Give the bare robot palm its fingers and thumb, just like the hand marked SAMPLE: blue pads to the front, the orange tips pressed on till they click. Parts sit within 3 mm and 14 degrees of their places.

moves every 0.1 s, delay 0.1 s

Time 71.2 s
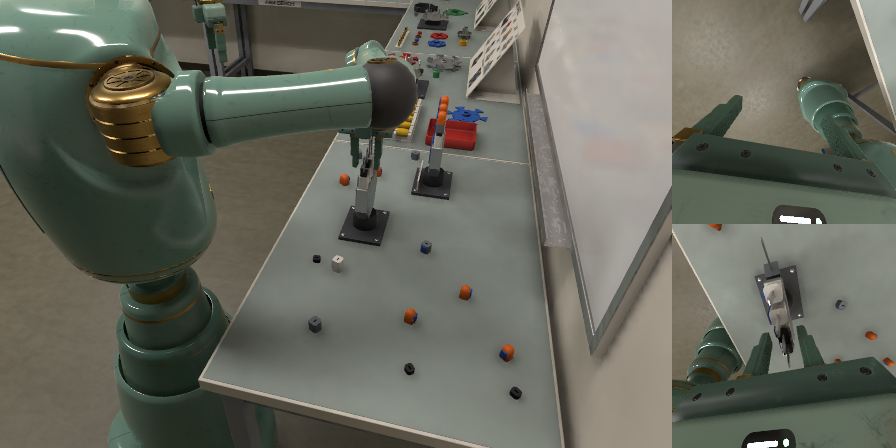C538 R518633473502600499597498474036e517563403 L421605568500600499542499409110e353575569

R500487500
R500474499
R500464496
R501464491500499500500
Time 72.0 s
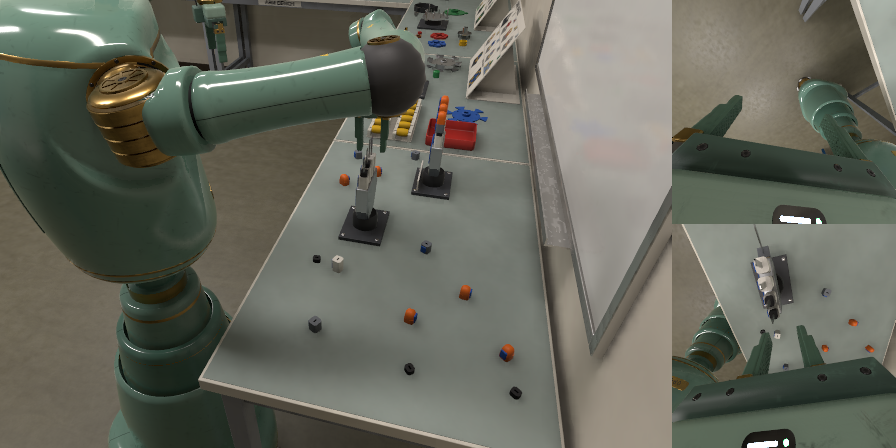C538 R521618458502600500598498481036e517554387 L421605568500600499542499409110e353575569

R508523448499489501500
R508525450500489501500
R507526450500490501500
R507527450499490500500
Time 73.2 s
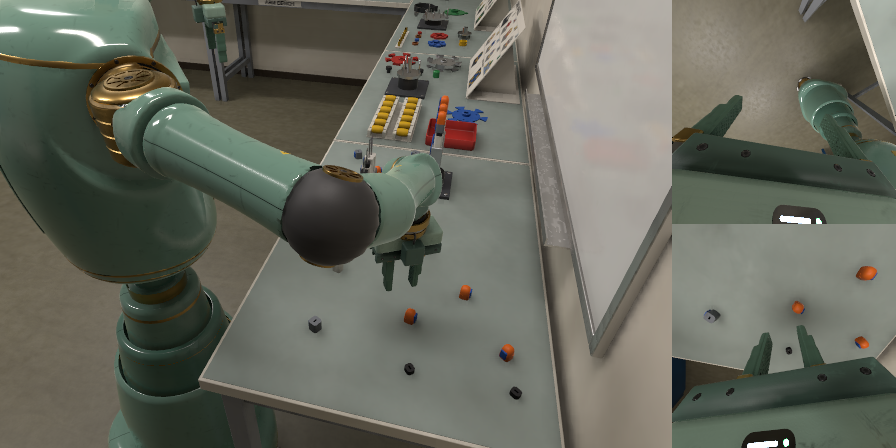C538 R531654394500600500596500527036e498568338 L421605568500600499542499409110e353575569

R508531454500491500500
R507531456500492500500
R505526465500495500500
R504520475
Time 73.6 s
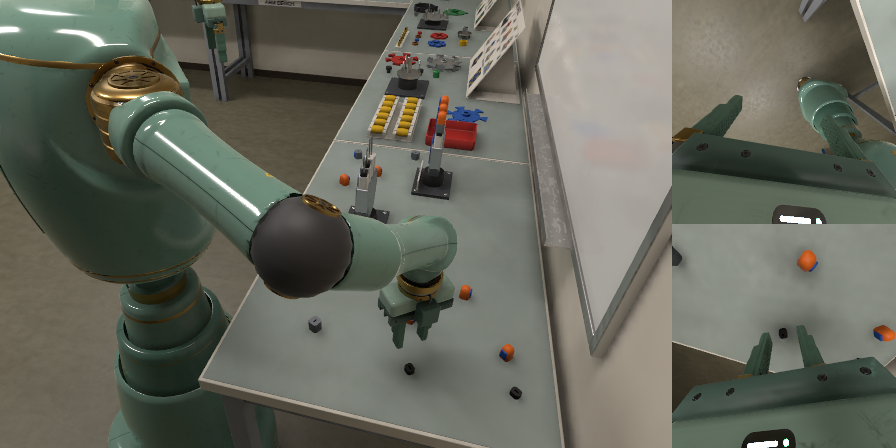C538 R534667376499600500592500538036e493571333 L421605568500600499542499409110e353575569

R502511487
hold
hold
R500499500
hold
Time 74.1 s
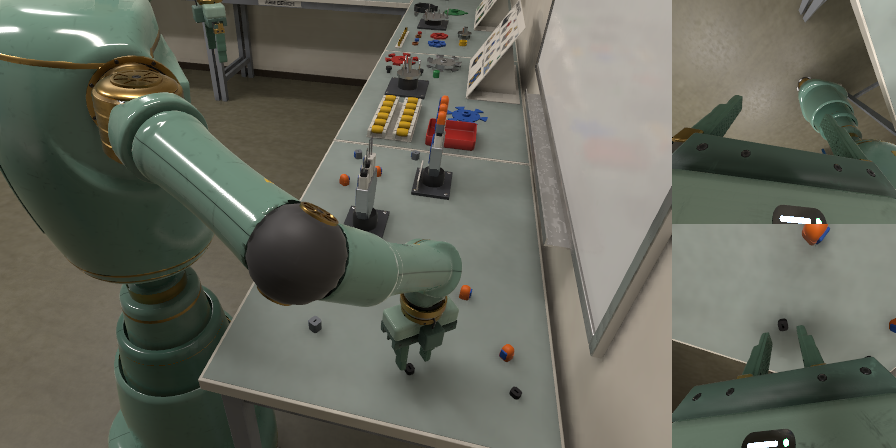C538 R534670373500600500592500538036e493572332 L421605568500600499542499409110e353575569

R500500500500499500500
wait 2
R500499500
hold
R500503500
R499510500500501500500
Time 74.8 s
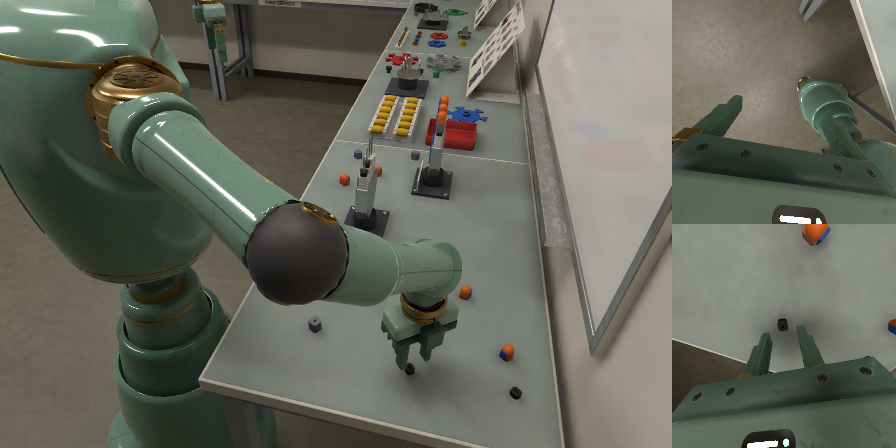C538 R534670373500600500592500539036e493572333 L421605568500600499542499409110e353575569

R499513501
R498513501500501500500
R499511500
R499508500e504500504
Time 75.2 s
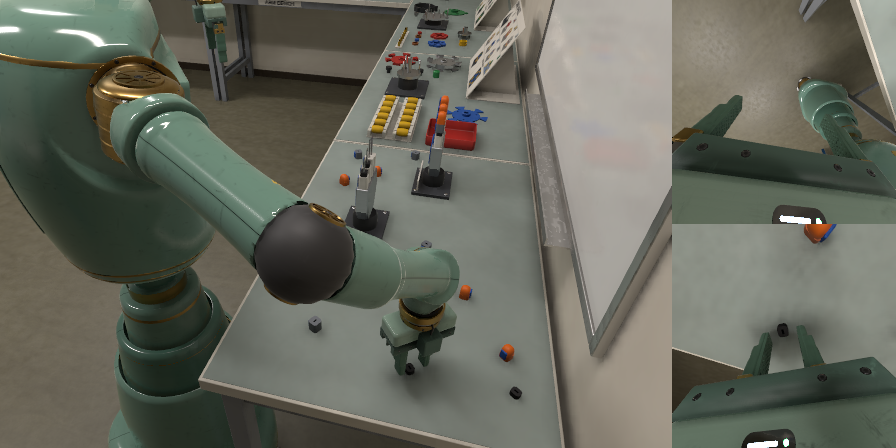C538 R534675373500600500593500538036e495574335 L421605568500600499542499409110e353575569

R500505500
hold
hold
R500499500500500500464
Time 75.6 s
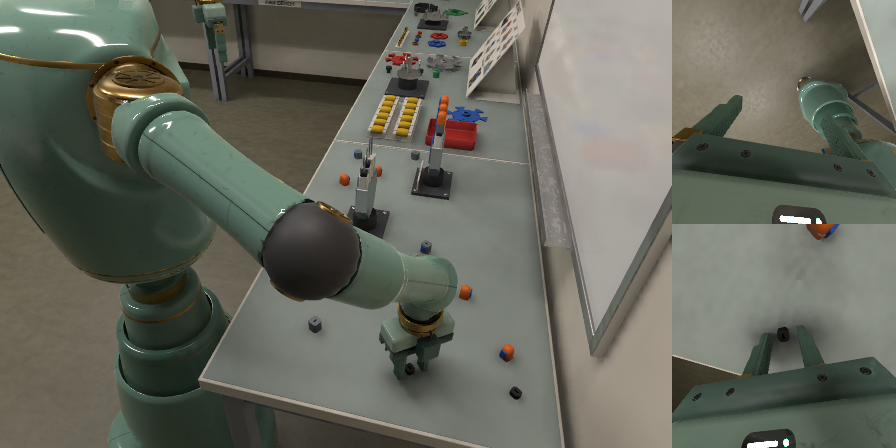C538 R534677373500600500593500538036e496574336 L421605568500600499542499409110e353575569

hold
hold
hold
hold
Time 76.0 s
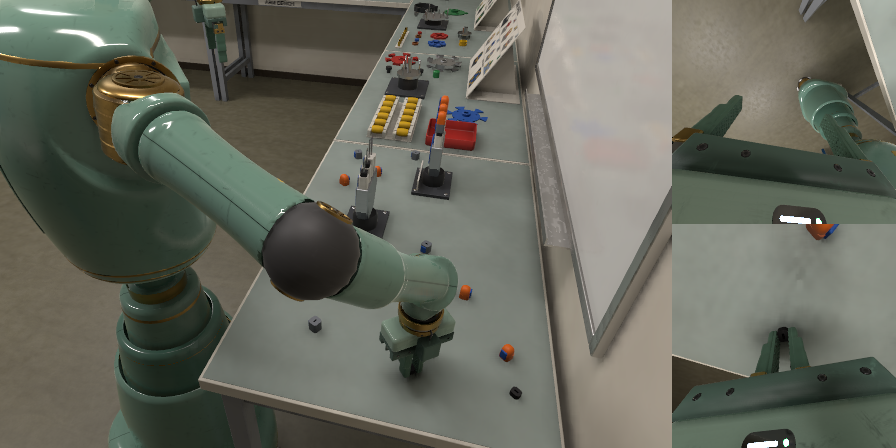C538 R534677373500600500593500538014e496574336 L421605568500600499542499409110e353575569

hold
R499488502
R499476506500501499500
R498467517500503499500
R496463528499505500500
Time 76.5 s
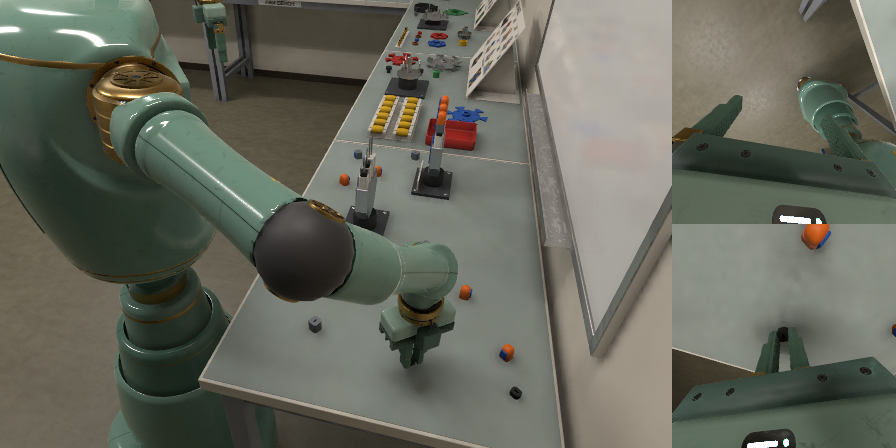C538 R534668377501600500593499536014e494572333 L421605568500600499542499409110e353575569

R495462537499506501500
R494464541500508501500
R494466543500509501500
R494467544500509500500e519488521
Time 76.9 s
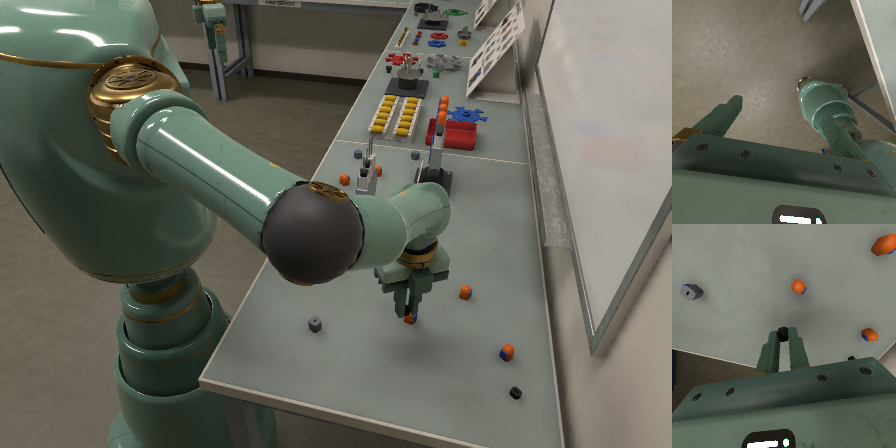C538 R531653393500600500597500525014e498568337 L421605568500600499542499409110e353575569

R494468545500509500500
R493469545500509500500
R493470546500509500500
R493471546500509500500
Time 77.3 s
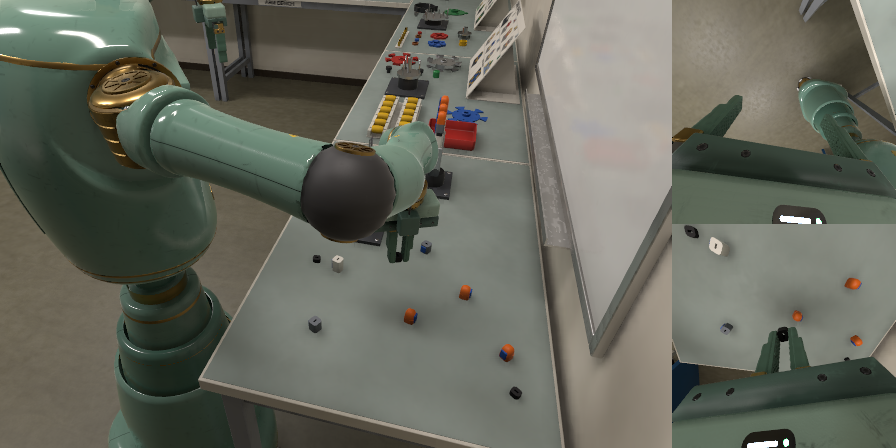C538 R529639413501600499599499512014e506563349 L421605568500600499542499409110e353575569

R493472546500509501500
R494472546501509501500
R494472547501509500500
R493473547500509500500
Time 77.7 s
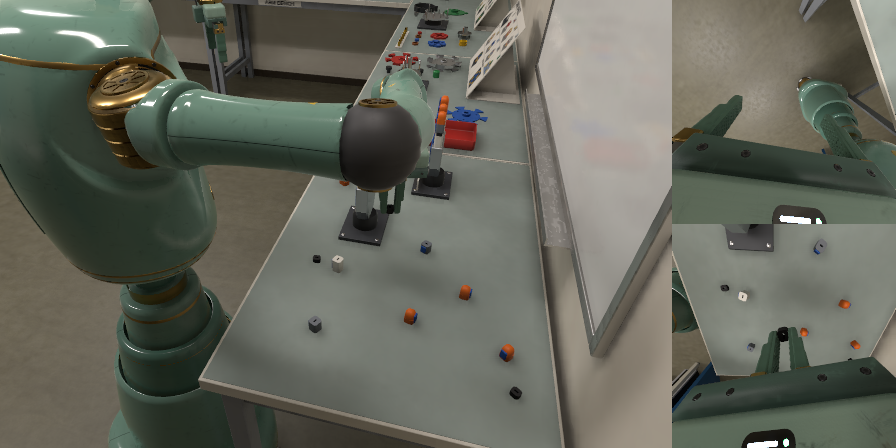C538 R526627433500600499600500498014e513558364 L421605568499600499542499409110e353575569

R493474548500509500500
R494476549500509499500
R493478550500509499500
R493480551501509500500
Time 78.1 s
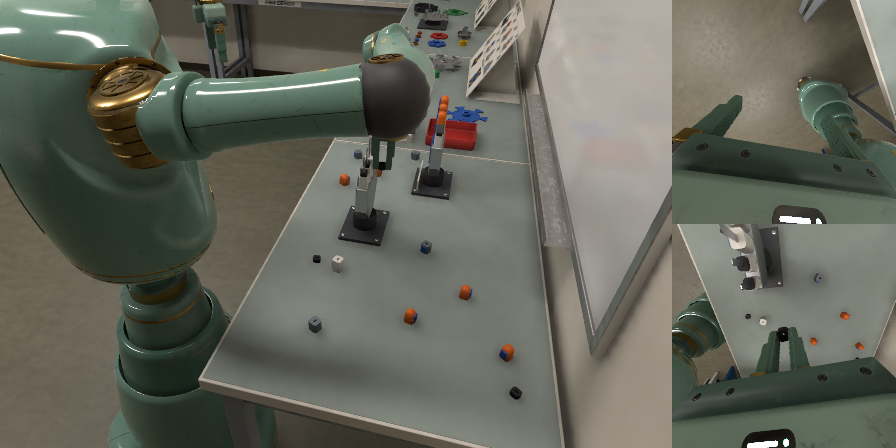C538 R523617454500600498599500484014e517553384 L421605568499600499542499409110e353575569

R493484552501508500500
R493489550500506500500
R494495541500504499500
R496501530501502499500
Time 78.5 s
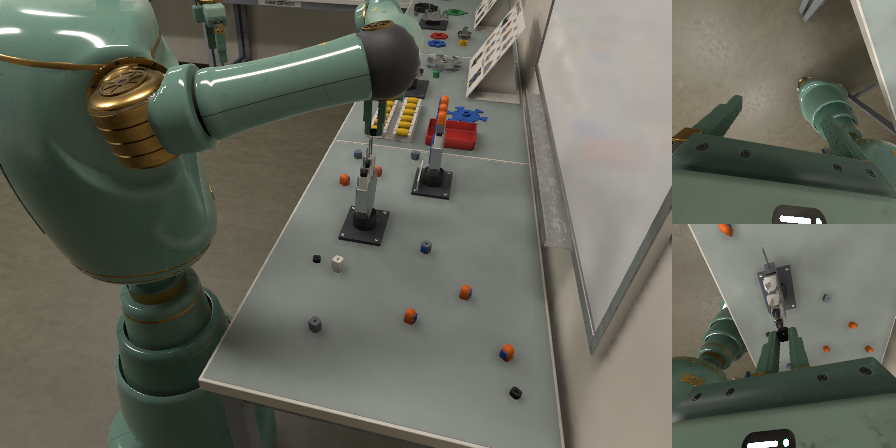C538 R520612475500600498597500475014e515551404 L421605568499600499542499409110e353575569

R498502515
hold
hold
hold
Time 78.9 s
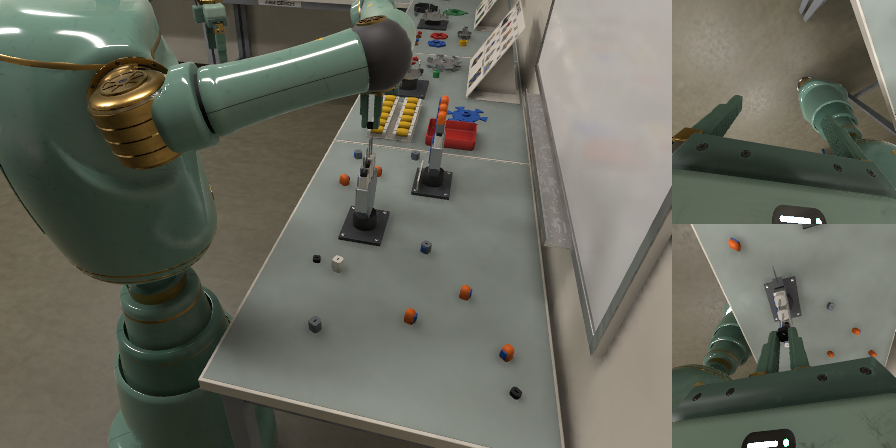C538 R520612479500600499597500474014e515552408 L421605568500600499542499409110e353575569

R500500500
hold
hold
hold
R499506500500500499500
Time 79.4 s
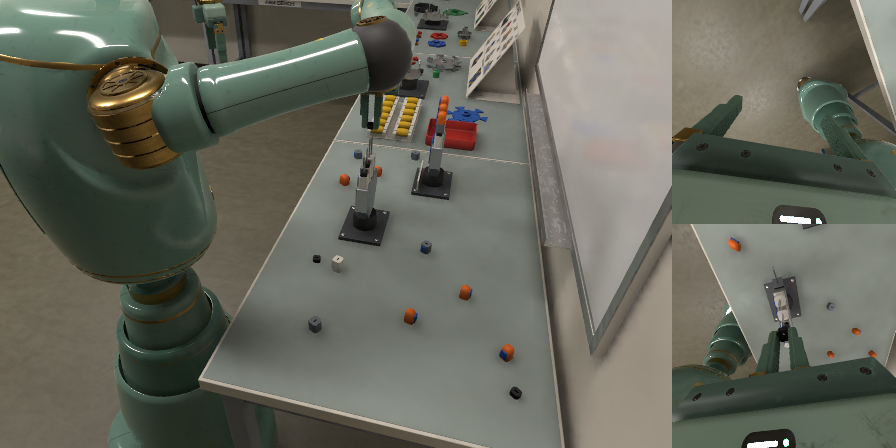C538 R520613479500600499597500474014e515552408 L421605568500600499542499409110e353575569

R499513500500500498500
R500515499
R500513499500500499500
R499511499
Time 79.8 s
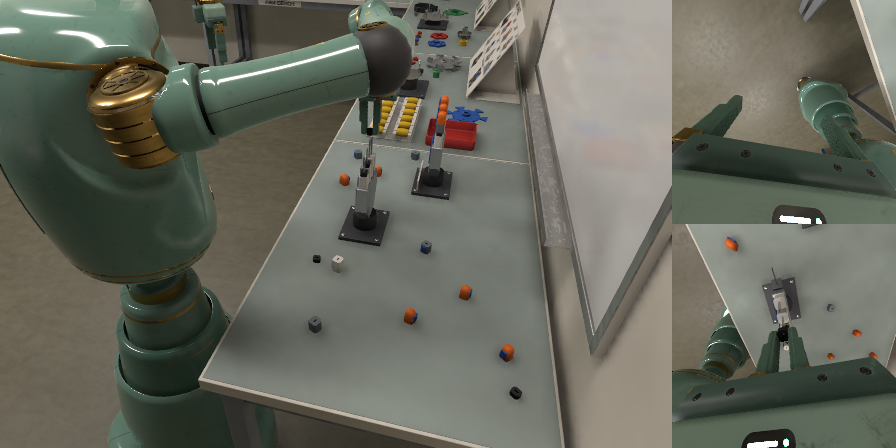C538 R520618479502600499597498474014e515555408 L421605568500600499542499409110e353575569

R499509500
R500505500
R500502500
hold
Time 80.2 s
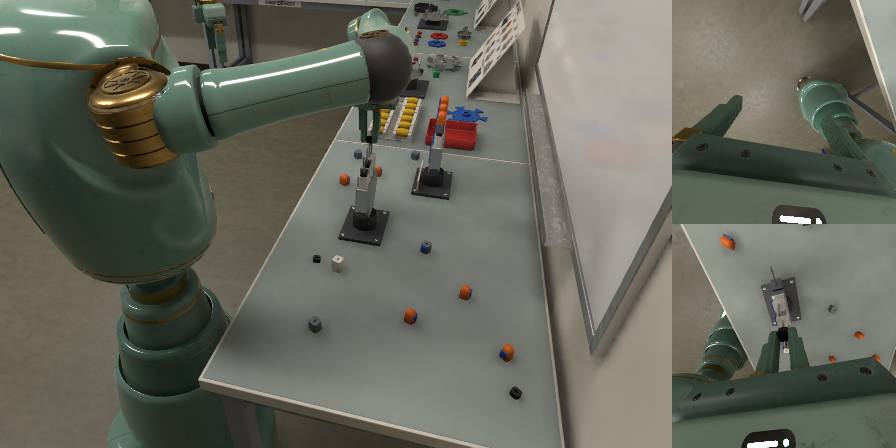C538 R520621479503600499597497474014e515556408 L421605568500600499542499409110e353575569

hold
R499509499
R499519500
R500523500
